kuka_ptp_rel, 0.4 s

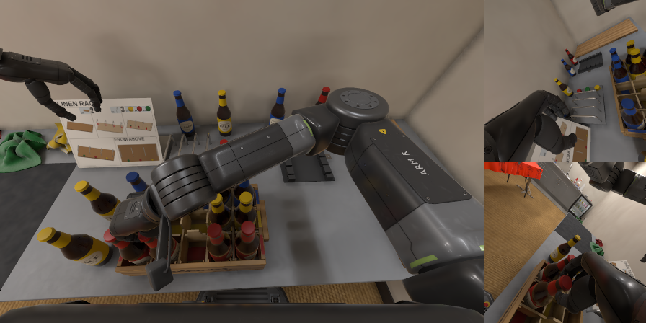R joints 87 -2 -91 119 61 -57 35, 194 201 1015, 5 8 -100, -3 100 8, 28, tips 15 26 124, 21 69 126, 4 69 126, -13 64 121, -28 65 110. L joints 92 77 -72 92 117 -77 -39, 442 381 1144, 5 -7 -100, -57 82 -9, 40, tips 15 -19 125, 21 -74 125, 4 -74 126, -13 -75 122, -28 -76 110. Torso joints 341. Base. Head 0 52. Camera 73 4 1426, 61 0 -79, 0 -100 0

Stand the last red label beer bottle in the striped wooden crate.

R: PTP_REL {A1 -0.01, A2 -0.08, A3 0.00, A4 0.01, A5 -0.07, A6 -0.04, A7 0.10}
R: GRIP(41.9)
R: SET_thumb({thumb_x 0.0, thumb_y -2.7, thumb_z 0.0})
R: SET_index({index_x 0.1, index_y 2.2, index_z -0.1})
R: SET_middle({middle_x 0.0, middle_y 1.7, middle_z 0.1})
R: SET_ring({ring_x 0.0, ring_y 4.3, ring_z 0.1})
R: SET_little({little_x -0.1, little_y 6.8, little_z 0.1})
L: GRIP(40.2)
